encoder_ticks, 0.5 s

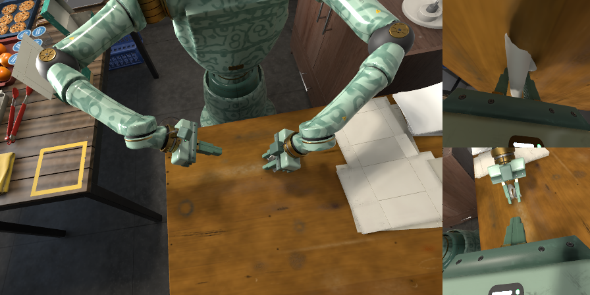R joints 110 53 -102 103 141 -48 -40, 562 -113 125, 10 77 -63, 99 -14 -1, 0. L joints 100 26 -99 81 129 -67 145, 575 32 16, -9 -50 -86, 99 -17 -1, 27. Torso joints 173. Camera 834 -72 713, -43 -4 -90, 13 99 -11
3300,2646,888,3218,3655,1501,1594,0,3186,2346,922,2973,3518,1288,3694,27,173

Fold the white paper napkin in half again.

3300,2646,888,3218,3655,1501,1594,0,3128,2377,981,2960,3572,1306,3599,8,173
